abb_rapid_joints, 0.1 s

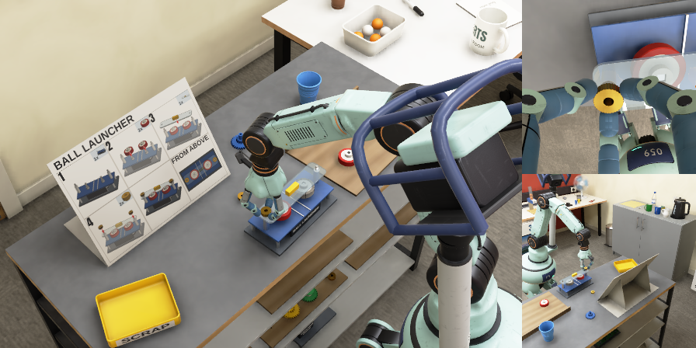R joints 1 9 107 1 53 138, 427 -4 121, -1 1 -100, -76 -65 0, 23, tips 0 -20 147, 17 9 147, -17 10 147. Torso joints 149. Base. Camera -67 864 1367, 34 -58 -75, -87 -49 -2
MoveAbsJ [0.8,9.4,106.5,0.7,53.0,138.2], vmax, fine, tool0;
g_MoveTo 23.3;
Set_thumb [0.0,-20.2,146.6];
Set_index [17.0,9.3,146.8];
Set_middle [-16.9,9.6,146.9];
Set_torso [149.4];
Set_base [0.0,0.0,0.0];

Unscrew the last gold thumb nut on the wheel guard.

MoveAbsJ [0.7,9.4,106.5,0.4,53.1,114.5], vmax, fine, tool0;
g_MoveTo 5.8;
Set_thumb [0.0,-5.2,139.6];
Set_index [-1.0,-0.7,136.7];
Set_middle [-0.9,0.6,137.0];
Set_base [-0.1,0.0,0.0];
